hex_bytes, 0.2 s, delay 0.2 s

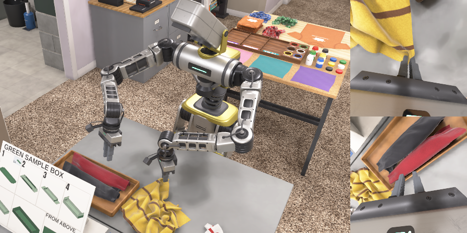R -226 1015 1085, -12 97 -20, -57 10 82, 22. L 11 1119 1072, 0 100 0, -28 0 96, 6. Base. Camera 1952, 3 59 80, 100 -5 0

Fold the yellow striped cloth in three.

800800800800800800CD97FC7F47F3800800800F7D800800800
